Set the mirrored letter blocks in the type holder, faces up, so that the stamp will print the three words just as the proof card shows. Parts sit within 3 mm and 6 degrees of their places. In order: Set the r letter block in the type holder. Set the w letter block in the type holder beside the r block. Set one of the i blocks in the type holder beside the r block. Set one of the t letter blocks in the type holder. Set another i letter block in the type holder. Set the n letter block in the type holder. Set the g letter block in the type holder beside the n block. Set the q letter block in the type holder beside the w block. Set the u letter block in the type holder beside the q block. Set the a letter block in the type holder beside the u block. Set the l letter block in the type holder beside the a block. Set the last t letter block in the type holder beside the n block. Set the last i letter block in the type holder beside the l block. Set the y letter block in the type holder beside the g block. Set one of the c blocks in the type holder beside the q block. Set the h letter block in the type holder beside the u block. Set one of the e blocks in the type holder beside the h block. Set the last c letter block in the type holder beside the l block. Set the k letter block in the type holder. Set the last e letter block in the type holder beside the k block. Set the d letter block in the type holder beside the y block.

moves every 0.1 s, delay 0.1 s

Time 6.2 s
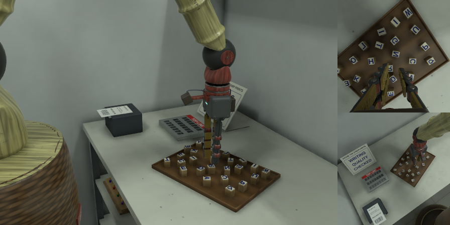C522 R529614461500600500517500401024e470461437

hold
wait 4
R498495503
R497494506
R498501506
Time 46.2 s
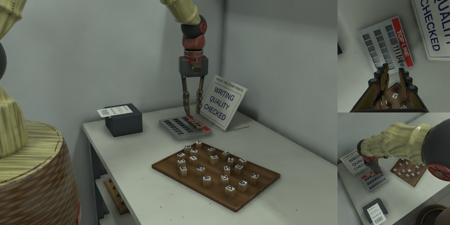C522 R517606527501600501600499507024e461471469

R497497444499534501500
R497499444499534501500
R498499445499534500500
R497500446499533500500
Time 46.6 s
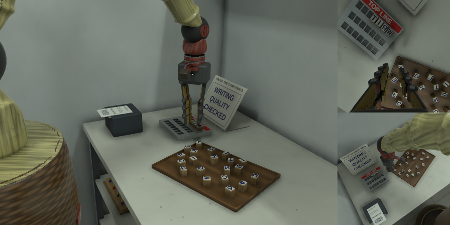C522 R517606504501600501591500458024e460462457

R497502449500530500500
R497506453500528501500
R498510461499524501500
R498514468499519500500
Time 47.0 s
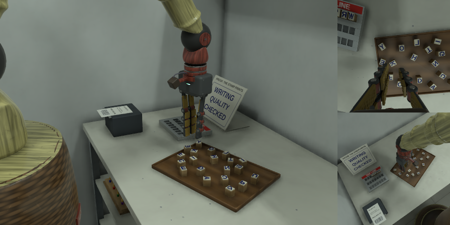C522 R516608483500600501564501423024e459458446

R499517479499512499500
R499518487499507500500
R499515494
R499511498
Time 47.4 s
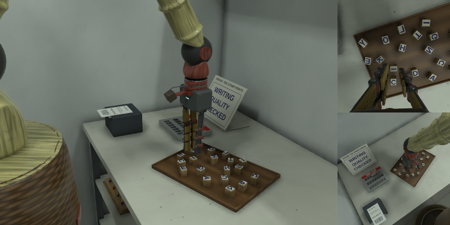C522 R516616476500600500550500414024e463461444

hold
hold
hold
hold
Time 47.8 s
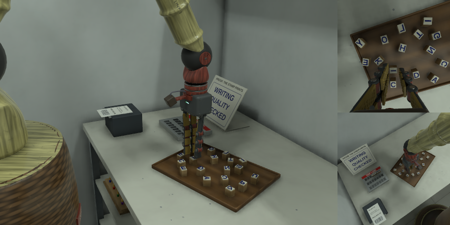C522 R516618476500600500551500414024e464463445

hold
R500499499
hold
hold
hold
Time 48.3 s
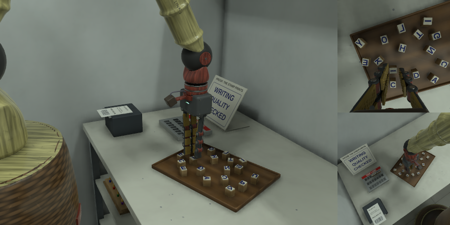C522 R516618476500600500551500414024e465463445

R498502499
R498506499
R499509499
R499507499500500500485
R499504499
